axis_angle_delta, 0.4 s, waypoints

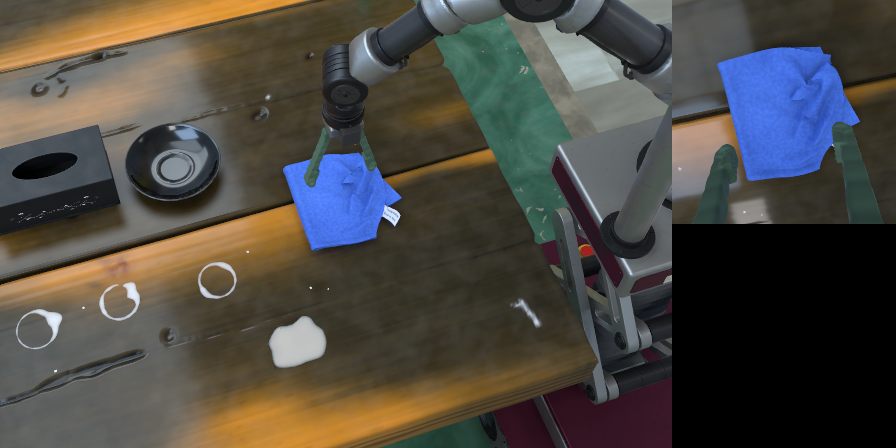R 268 539 868, 0 0 -100, 0 -100 0, 96. Camera -688 908 2354, 49 -19 -85, -32 -95 2

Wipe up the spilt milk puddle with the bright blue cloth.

position: -0.2 0.0 -9.0; rotation: -0.33 -0.94 -0.05 0.1
